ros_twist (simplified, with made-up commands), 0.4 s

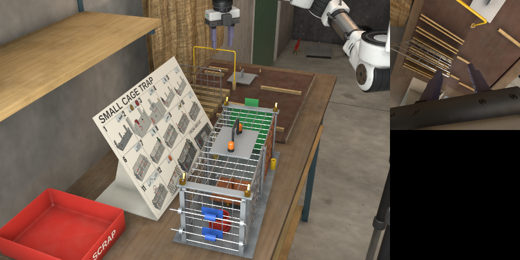R 761 -108 231, 0 -1 -100, -71 -70 0, 50. Base. Camera 258 1240 732, 36 -78 -51, -91 -40 -2

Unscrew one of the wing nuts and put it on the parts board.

twist: {linear: {x: -0.044, y: 0.093, z: 0.005}, angular: {x: 0.01, y: 0.00, z: -0.67}}
gripper: {position: 0.050}
cmd_vel: {linear: {x: 0.000, y: 0.000}, angular: {z: 0.000}}
